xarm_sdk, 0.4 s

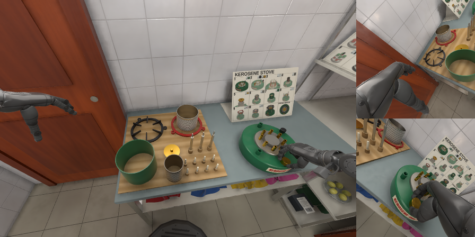R 390 -424 89, 5 2 -100, 93 37 6, 23, tips 15 31 123, 24 66 125, 5 72 124, -9 40 61, -21 40 55. L 332 417 312, 1 0 -100, -97 26 -1, 96, tips 15 12 123, 21 -106 124, 4 -106 125, -13 -107 122, -28 -104 102. Base. Head 5 45. Camera 71 9 632, 70 6 -71, 9 -100 0
right.set_servo_cartesian([390.3, -423.8, 89.2, 176.7, 0.0, 111.8])
right.set_gripper_position(207)
right.move_thumb(15.3, 30.6, 123.1)
right.move_index(24.2, 66.4, 124.9)
right.move_middle(5.2, 71.5, 124.3)
right.move_ring(-9.4, 40.2, 61.0)
right.move_little(-20.6, 39.8, 55.0)
left.set_servo_cartesian([331.9, 416.6, 312.5, -179.7, 0.1, -104.9])
left.set_gripper_position(850)
left.move_thumb(15.0, 12.0, 123.1)
left.move_index(21.1, -105.7, 124.2)
left.move_middle(4.0, -106.2, 125.3)
left.move_ring(-12.5, -106.9, 121.5)
left.move_little(-28.1, -104.4, 102.2)
base.move(0.0, 0.0, 0.0)
head.move(5.0, 45.1)

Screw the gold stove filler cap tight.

right.set_servo_cartesian([391.7, -425.0, 90.2, 176.7, 0.3, 77.1])
right.set_gripper_position(82)
right.move_thumb(17.6, 51.6, 115.2)
right.move_index(21.4, 52.5, 121.0)
right.move_middle(5.9, 59.5, 120.3)
right.move_ring(-10.4, 40.2, 57.3)
right.move_little(-20.9, 40.6, 51.8)
left.set_servo_cartesian([331.8, 416.1, 313.2, -179.7, 0.1, -104.9])
left.move_index(21.1, -105.6, 124.2)
base.move(0.0, -0.1, 0.0)
